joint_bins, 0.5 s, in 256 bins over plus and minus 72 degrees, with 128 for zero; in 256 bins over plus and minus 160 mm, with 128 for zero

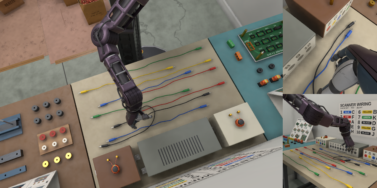R joints -53 24 64 89 47 -68 103, 12 -596 79, 56 1 -83, -73 -47 -50, 57, tips 12 -9 104, 13 84 105, 6 37 62, -8 34 55, -18 33 50. Torso joints 790. Base. Camera 64 -792 965, -7 35 -93, 100 6 -5

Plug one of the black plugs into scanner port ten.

131 129 124 132 113 114 150 100 127 133 122 129 114 120 128 128 128 128 128 128 128 128 128 128 128 128 128
